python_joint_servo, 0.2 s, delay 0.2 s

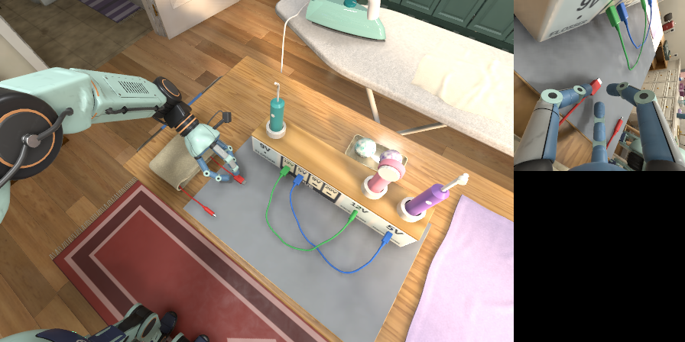R joints -14 71 62 130 -76 19, 586 -35 48, -10 -78 -62, -89 -20 40, 27, tips 0 -21 146, 18 10 146, -19 11 146. Torso joints 322. Base. Camera 364 -270 661, 37 25 -89, 51 -86 -3
arm.servo_j([-0.251, 1.246, 1.074, 2.272, -1.322, 0.327])
arm.gripper.move(0.027)
arm.move_thumb(0.000, -0.021, 0.146)
arm.move_index(0.018, 0.010, 0.146)
arm.move_middle(-0.019, 0.011, 0.146)
torso.move(0.322)
base.move(0.000, 0.000, 0.000)

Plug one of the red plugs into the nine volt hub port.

arm.servo_j([-0.245, 1.249, 1.074, 2.267, -1.316, 0.326])
arm.move_index(0.018, 0.010, 0.147)
